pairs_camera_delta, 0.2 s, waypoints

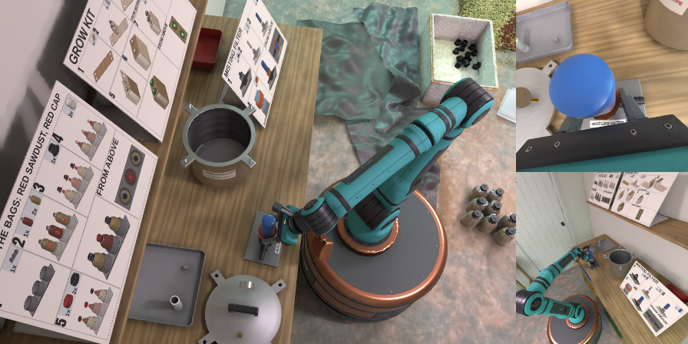R 30 187 1548, -64 28 72, 12 -88 45, 58. Base. Camera 1546, 2 -45 -89

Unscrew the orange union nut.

position x=+1 y=-1 z=+2 rotation rx=+0.8 ry=-8.2 rz=-16.0 grip=-12 | base forward=+0 left=+0 turn_left=+0.0
